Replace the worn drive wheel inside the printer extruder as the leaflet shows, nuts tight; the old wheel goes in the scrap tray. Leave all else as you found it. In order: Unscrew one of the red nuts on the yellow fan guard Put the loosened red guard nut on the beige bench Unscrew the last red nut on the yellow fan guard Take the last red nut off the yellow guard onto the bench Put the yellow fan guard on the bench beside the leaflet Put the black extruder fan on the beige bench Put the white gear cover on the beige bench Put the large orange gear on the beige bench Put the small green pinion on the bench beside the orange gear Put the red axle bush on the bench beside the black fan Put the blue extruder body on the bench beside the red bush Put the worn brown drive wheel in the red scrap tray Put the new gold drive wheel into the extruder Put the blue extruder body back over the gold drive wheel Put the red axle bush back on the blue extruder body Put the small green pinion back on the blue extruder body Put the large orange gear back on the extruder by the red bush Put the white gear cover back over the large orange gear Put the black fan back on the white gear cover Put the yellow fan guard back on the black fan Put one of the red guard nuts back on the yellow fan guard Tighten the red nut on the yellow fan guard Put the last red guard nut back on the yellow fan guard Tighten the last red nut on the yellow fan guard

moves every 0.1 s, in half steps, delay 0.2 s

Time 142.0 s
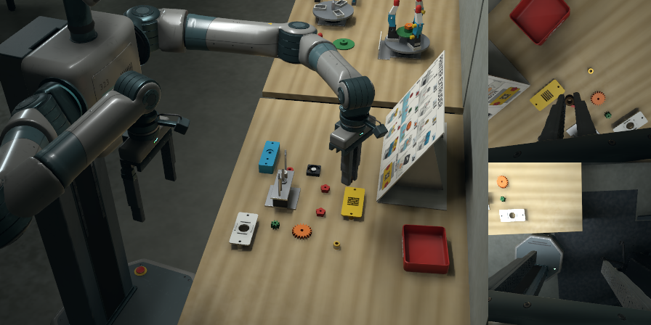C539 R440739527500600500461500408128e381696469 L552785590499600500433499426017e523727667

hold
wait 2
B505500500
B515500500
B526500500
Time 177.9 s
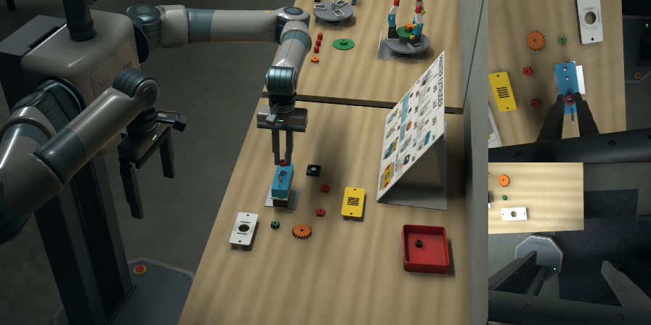C539 R439739529500600500461500408128e380696471 L511797624500600500402500521021e520736706

hold
hold
hold
L503504497
L503508497
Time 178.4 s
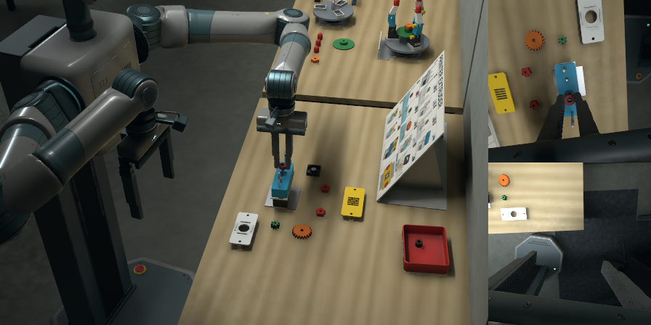C539 R438739529500600500461500408128e380697471 L510799624500600500402500521021e520737706

L503514497
L501516496
L500518498
L500520498
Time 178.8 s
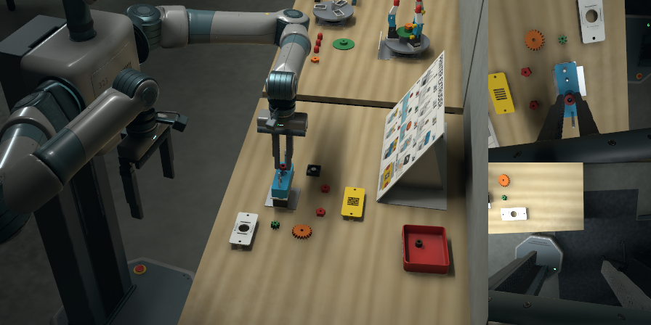C539 R438739529500600500461500408128e380697471 L511800624500600500402500521021e520737706

L500522498
L503520497
L505516495
L505510497
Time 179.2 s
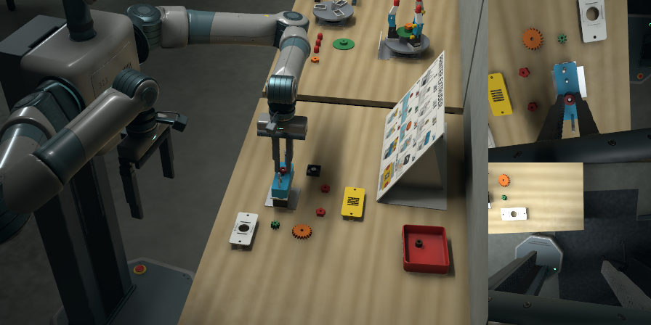C539 R438739529500600500461500408128e380697471 L510803624500600500402500521021e520739706

L504506499
L502506500
L500504500
L498504498
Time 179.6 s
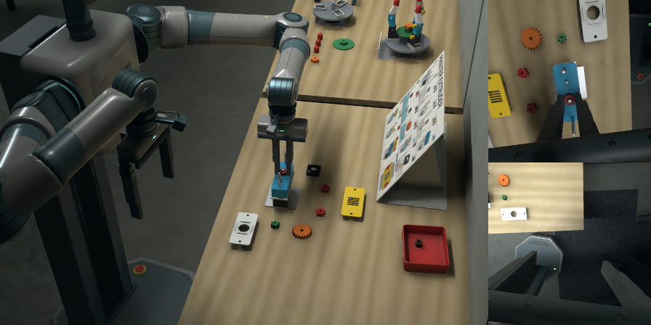C539 R438739529500600500461500408128e380697471 L511804624500600500402500521021e519740706

L499504496
L499504494
L502502492
L503502495
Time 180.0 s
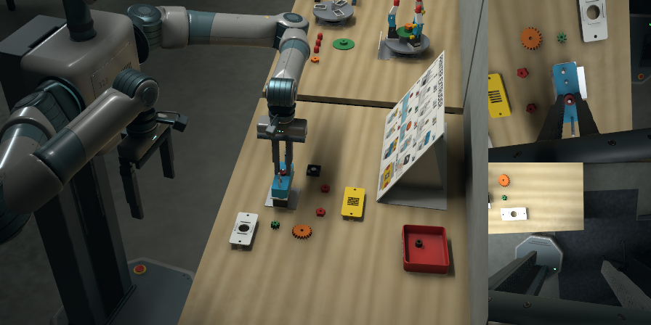C539 R439739529500600500461500408128e380697471 L510805624500600500402500521021e519740706

L505502497
L505504497
L502506498
hold
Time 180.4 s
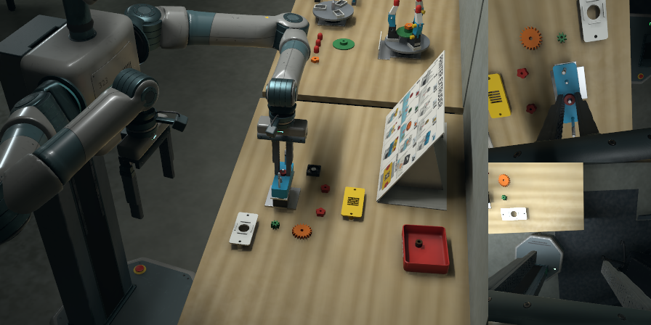C539 R438739529500600500461500408128e380697471 L510805624500600500402500521021e519740706

L500506498
hold
hold
L501504496500500500521
hold
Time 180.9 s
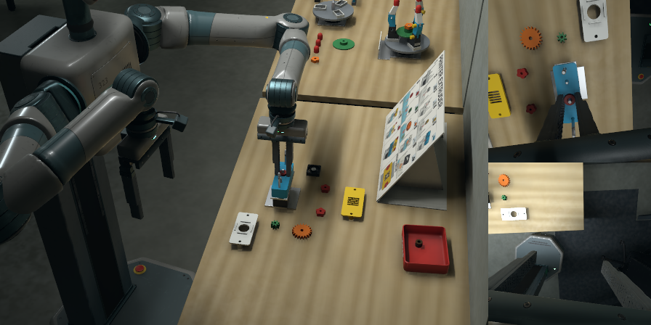C539 R439739529500600500461500408128e380697471 L511805624500600500402500521021e519741706

hold
hold
L500498498
L500486498
L502462498
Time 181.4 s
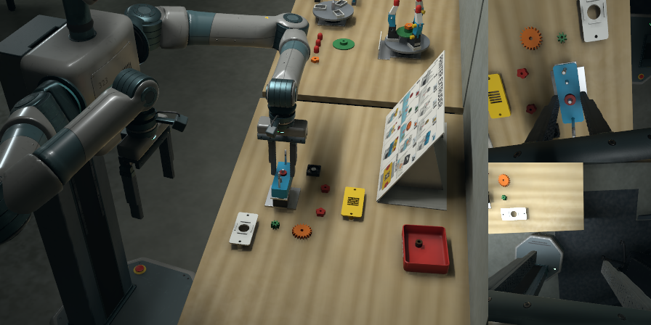C539 R438739529500600500461500408128e380697471 L511805624500600500402500521042e519741706

L503432497e505454507
L500414482
L493414458
L485434425
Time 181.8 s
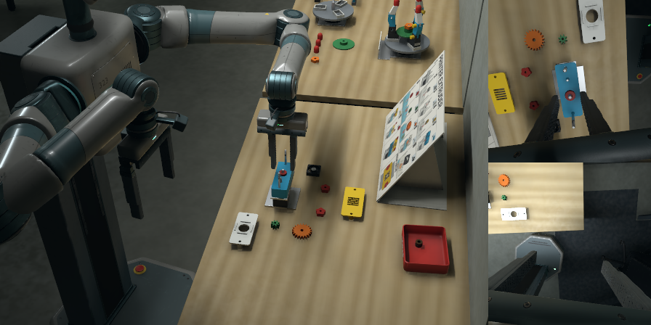C539 R439739529500600500461500408128e380697471 L511798624500600500402500521042e520738706

L479464395
L476498380
L477526379
L479550395
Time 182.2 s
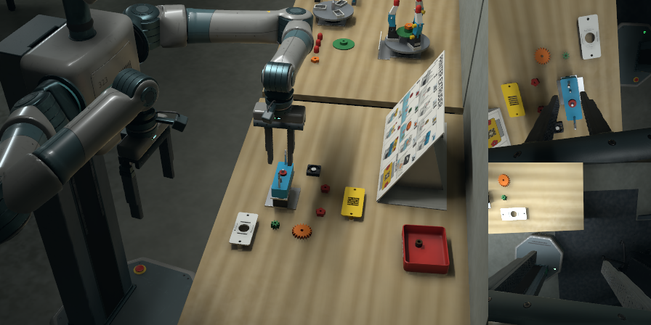C539 R438739529500600500461500408128e380696471 L509787614500600500402500521042e522730695

L484570421500500500500
L490584449
L496596472e491550492
L499598485e492550509
